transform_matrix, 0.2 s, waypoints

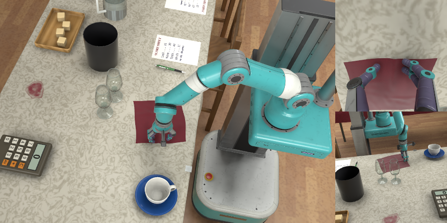R 193 -429 14, 0 -1 -100, 25 -97 1, 43, tips 0 -29 122, 10 28 123, -10 28 123. Camera 873 -388 1249, -55 -2 -84, -17 98 8
matrix: 0.967 0.253 0.004 0.193 0.253 -0.967 -0.009 -0.429 0.002 0.010 -1.000 0.014; gripper: 0.043; thumb: 0.000 -0.029 0.122; index: 0.010 0.028 0.123; middle: -0.010 0.028 0.123

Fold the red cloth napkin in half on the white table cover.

matrix: 0.967 0.253 0.003 0.192 0.253 -0.967 -0.008 -0.429 0.001 0.009 -1.000 0.010; gripper: 0.018; thumb: 0.000 -0.013 0.118; index: 0.010 0.015 0.120; middle: -0.010 0.015 0.120
